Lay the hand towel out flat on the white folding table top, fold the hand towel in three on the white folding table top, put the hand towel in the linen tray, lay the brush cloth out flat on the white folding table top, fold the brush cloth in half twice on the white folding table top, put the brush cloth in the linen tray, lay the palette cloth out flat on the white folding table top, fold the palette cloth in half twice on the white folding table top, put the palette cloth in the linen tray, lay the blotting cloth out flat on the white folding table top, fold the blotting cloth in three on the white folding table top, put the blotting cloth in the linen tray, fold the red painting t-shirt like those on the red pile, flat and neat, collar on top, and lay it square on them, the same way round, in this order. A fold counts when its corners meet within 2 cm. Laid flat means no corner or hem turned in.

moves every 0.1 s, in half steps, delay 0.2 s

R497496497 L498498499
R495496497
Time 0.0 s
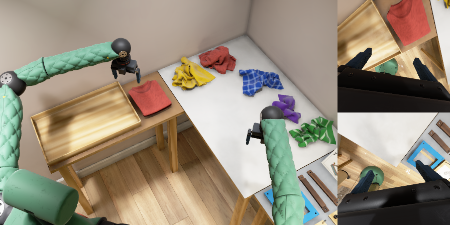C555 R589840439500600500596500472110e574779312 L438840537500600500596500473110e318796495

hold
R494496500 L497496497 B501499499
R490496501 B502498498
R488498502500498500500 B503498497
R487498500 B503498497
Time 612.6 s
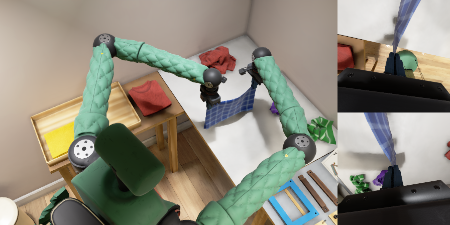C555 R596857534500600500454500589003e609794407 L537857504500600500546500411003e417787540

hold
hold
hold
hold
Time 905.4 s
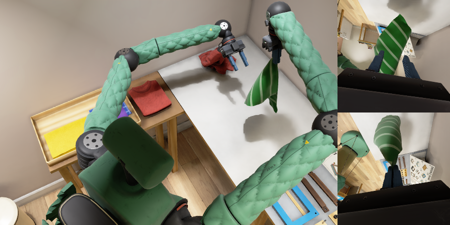C555 R602778502512597477589500546002e612730387 L579833545541547422588500547050e438811541

hold
hold
hold
hold
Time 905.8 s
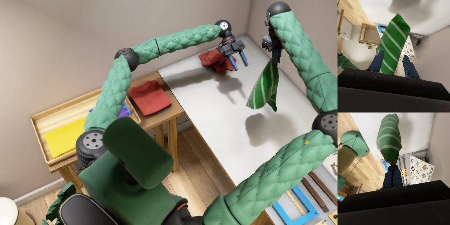C555 R602778502512597477589500546002e612730387 L579833545541547422588500547050e438811541

hold
hold
hold
hold
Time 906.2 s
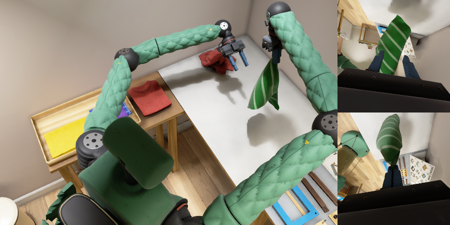C555 R602778502512597477589500546002e612730387 L579833545541547422588500547050e438811541

hold
hold
hold
hold
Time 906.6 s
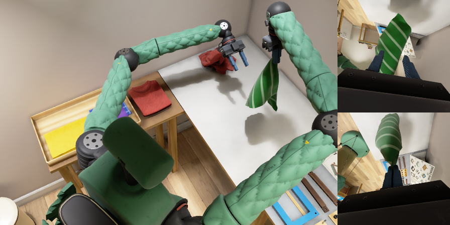C555 R602778502512597477589500546002e612730387 L579833545541547422588500547050e438811541

hold
hold
hold
hold
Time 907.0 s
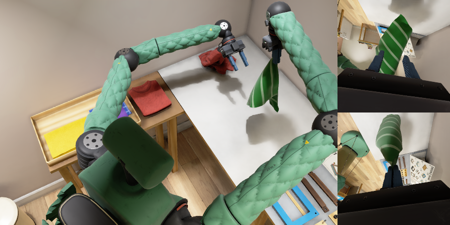C555 R602778502512597477589500546002e612730387 L579833545541547422588500547050e438811541

hold
hold
hold
hold
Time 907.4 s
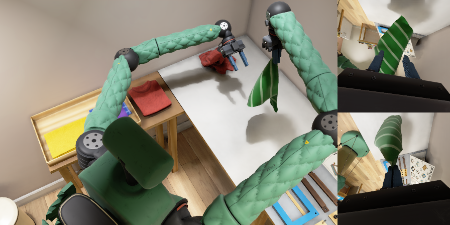C555 R602778502512597477589500546002e612730387 L579833545541547422588500547050e438811541

hold
hold
hold
hold
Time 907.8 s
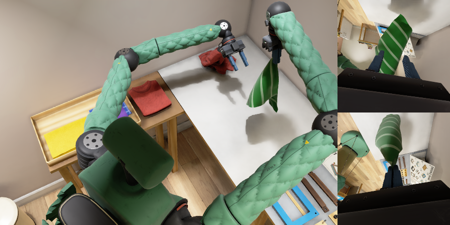C555 R602778502512597477589500546002e612730387 L579833545541547422588500547050e438811541

hold
hold
hold
hold
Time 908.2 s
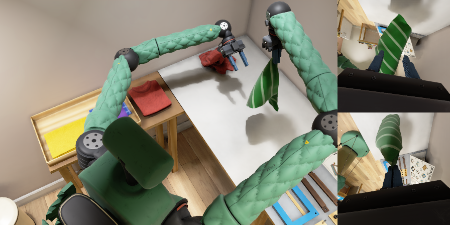C555 R602778502512597477589500546002e612730387 L579833545541547422588500547050e438811541

hold
hold
hold
hold
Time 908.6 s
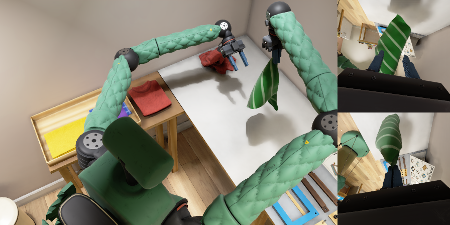C555 R602778502512597477589500546002e612730387 L579833545541547422588500547050e438811541

hold
hold
hold
hold
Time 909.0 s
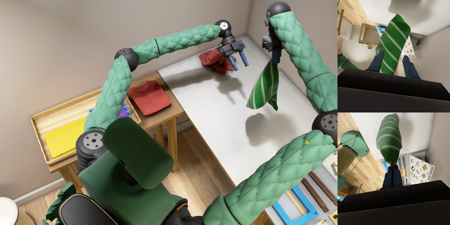C555 R602778502512597477589500546002e612730387 L579833545541547422588500547050e438811541

hold
hold
hold
hold
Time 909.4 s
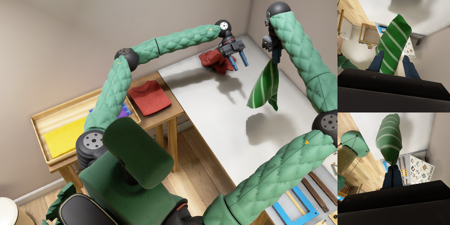C555 R602778502512597477589500546002e612730387 L579833545541547422588500547050e438811541

hold
hold
hold
hold
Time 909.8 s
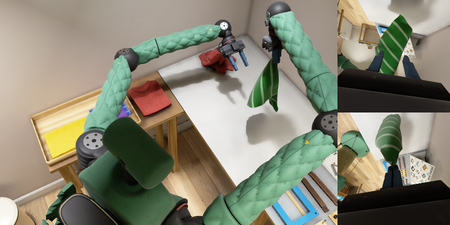C555 R602778502512597477589500546002e612730387 L579833545541547422588500547050e438811541

hold
R501498496500488500500 L502498493
R500498494500476500500e497510518 L502500491500502500500
R500496494500472500500 L502502491
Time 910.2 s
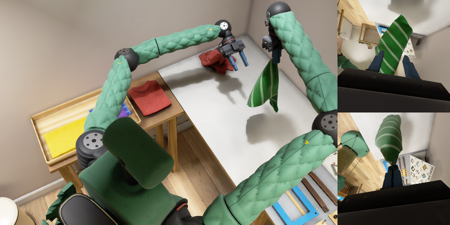C555 R602778502512597477588500547002e612730387 L579833544541547422588500547050e438811541

R501494496500472500500 L502500491500502500500
R499498496500472500500 L502500491499502498500
R499498496500472500500 L504500493499504498500
R499498496500472500500 L504502493
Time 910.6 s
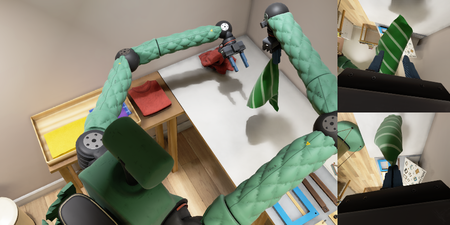C555 R602778502517596480577500563002e613729386 L580833543540547421589500546050e438812541

R501496496501472502500e502512512 L503500491500502500500
R501496496501472502500 L502500491498502501500
R501494496500472500500 L502500491498504501500
R501498496500472500500 L502500493
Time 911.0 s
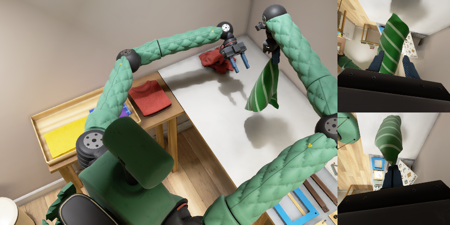C555 R602778502520597483562501578002e614730385 L580834542539546420590500544050e440812540

R499496496502472499500 L504500493500502500500
R499498496502472499500e503512510 L504502493500502500500
R499498496500472500500 L503502491499502498500
R501496496500472500500 L504500493499502498500
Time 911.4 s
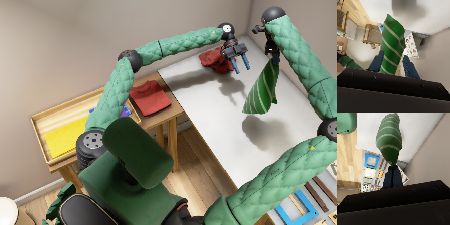C555 R602778502523597488545500589002e616731383 L581835541537545419591501542050e441813540

R501496496500472500500 L504500493500504500500
R501496496500472500500 L503500491
R501498496500474500500 L503500491500502500500
R499498496500472500500e504514507 L502500491498502501500
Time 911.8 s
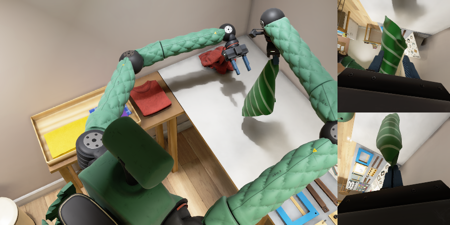C555 R602778502525596493525500597002e617732381 L582836540535544418592500540050e443814540

R497498497500472500500 L502500491
R499496496500472500500 L502500493499502498500
R499496496501472502500 L504500493499504498500
R501498496501472502500 L506500492
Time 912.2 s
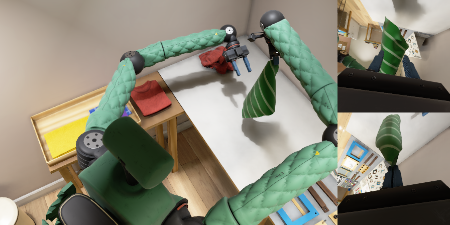C555 R602778502526596498505501600002e619732379 L582837539534544417592501539050e444814539

R501498496502472499500e506516505 L505500490500502500500
R499498496502472499500 L502500491500502500500
R497494497500472500500 L502500491498504501500
R499496498500472500500 L502500493
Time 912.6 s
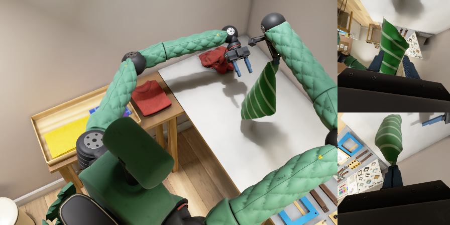C555 R602778501526596504485500599002e621734376 L583838538533543416593500537050e446815539

R501498498500472500500 L502502493500502500500
R501498496500472500500e507516504 L502500493499502498500
R498496494500472500500 L503500491
R499496496501472502500 L503500491500504500500
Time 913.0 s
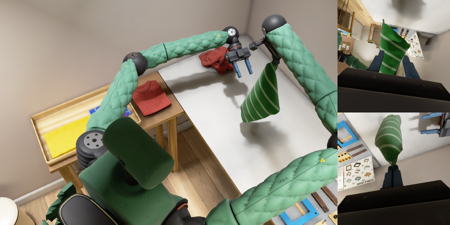C555 R602778502525597509465500594002e622736374 L584838537531542415594501535050e447816539

R499498496501472502500 L503500491
R501498496500472500500 L504500493498502501500
R501498496502472499500 L502502493498502501500
R499498496502472499500e506518505 L502500493
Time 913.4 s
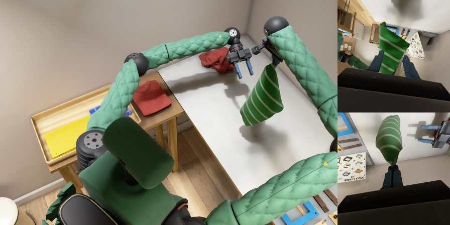C555 R601778501522597514446500584002e624738372 L585839536530542414594500533050e449816538

R499496496500472500500 L504500493499502498500
R499494496500472500500 L502500493499504498500
R499496498500472500500 L502500493
R499498498500472500500 L504500493500502500500
